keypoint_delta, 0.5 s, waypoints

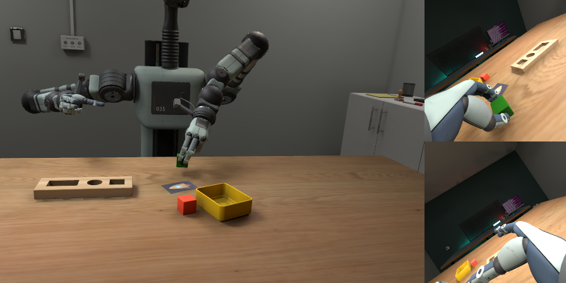R -328 175 972, 90 1 -43, -43 -14 -89, 81, tips 13 -11 103, 20 89 104, 5 89 105, -9 34 56. L -58 289 896, -33 93 -17, -8 15 98, 25, tips 13 -20 104, 20 -58 105, 5 -57 105, -8 -35 47. Camera 332, 1 26 97, 100 -6 0

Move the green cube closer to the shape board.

R500500500500500500500500500t500500500i500500500m500500500r500500500 L501510500500498486498503515t502482494i499508498m500509497r500500500
